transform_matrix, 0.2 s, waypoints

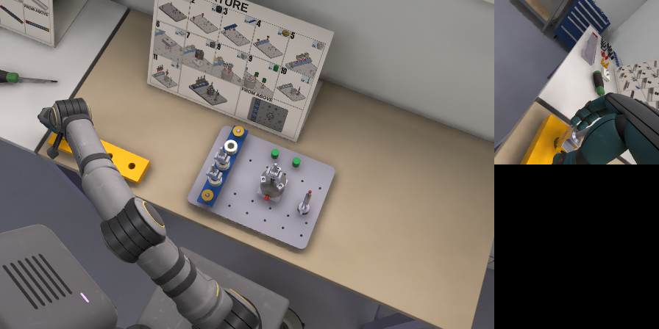R 278 562 52, 0 0 -100, 17 98 0, 42, tips 13 12 105, 18 67 106, 3 67 105. Base. Camera 9 -63 1126, 34 16 -93, 44 -90 1
matrix: -0.985 0.174 -0.002 0.278 0.174 0.985 0.003 0.562 0.003 0.003 -1.000 0.052; gripper: 0.042; thumb: 0.013 0.012 0.105; index: 0.018 0.067 0.106; middle: 0.003 0.067 0.105
base: 0.000 0.000 0.000

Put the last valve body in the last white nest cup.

matrix: -0.985 0.174 -0.002 0.279 0.174 0.985 0.003 0.562 0.002 0.003 -1.000 0.052; gripper: 0.016; thumb: 0.014 0.023 0.105; index: 0.018 0.061 0.106; middle: 0.004 0.061 0.105
